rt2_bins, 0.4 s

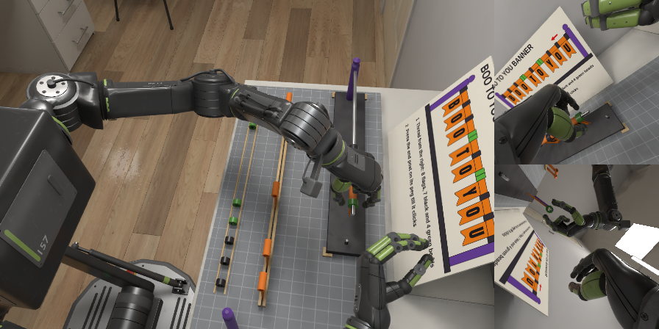R 734 7 238, 83 55 12, -56 79 27, 6, tips 15 36 124, 21 58 125, 4 58 125, -13 58 122, -28 60 109. L 646 150 135, 0 0 -100, -100 -1 0, 18, tips 15 -23 125, 15 -70 126, 6 -43 69, -10 -41 61, -22 -40 56. Base. Camera 561 -283 844, -16 57 -81, 98 17 -7

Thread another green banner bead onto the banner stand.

0 128 128 128 128 128 128 238 128 128 128 128 128 128 128 128 128 128 128 128 128 128 128 128 129 141 128 128 128 208 128 128 128 128 129 128 128 128 129 128 128 130 128 128 129 128 128 128
